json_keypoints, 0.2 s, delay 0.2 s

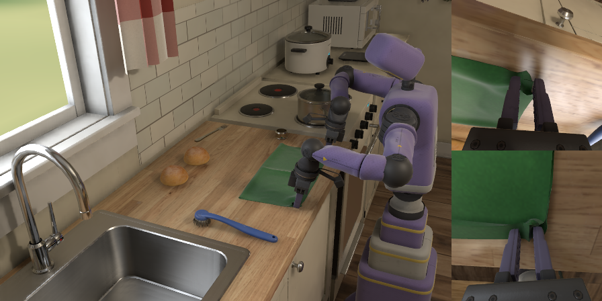R 287 34 17, 20 4 -98, 17 -99 0, 15. L 278 389 16, 20 3 -98, -18 98 -1, 15. Camera -70 1493 759, 42 -79 -44, -90 -44 -5
{"right": {"points": [263.2, 29.8, 134.0, 284.4, 51.2, 16.6, 290.3, 17.1, 16.5]}, "left": {"points": [253.2, 385.2, 133.6, 274.5, 405.9, 16.0, 280.6, 371.9, 16.2]}}

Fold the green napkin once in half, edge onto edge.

{"right": {"points": [263.3, 28.1, 133.8, 282.9, 57.1, 16.2, 291.6, 7.3, 16.2]}, "left": {"points": [253.2, 386.2, 133.4, 273.2, 415.9, 16.1, 282.3, 365.4, 16.1]}}
